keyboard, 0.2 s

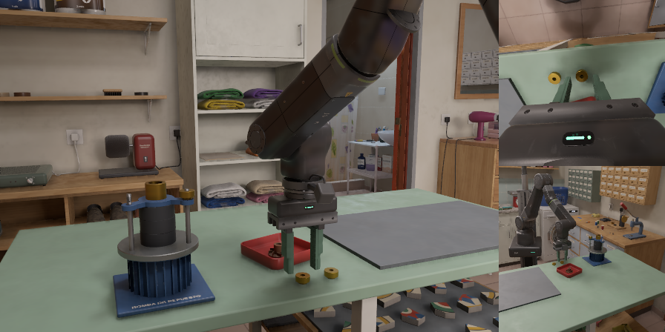R 88 283 696, 0 100 0, -94 0 -34, 41. Camera 318, 0 16 99, 100 1 0

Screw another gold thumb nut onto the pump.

> f9 s1 x3
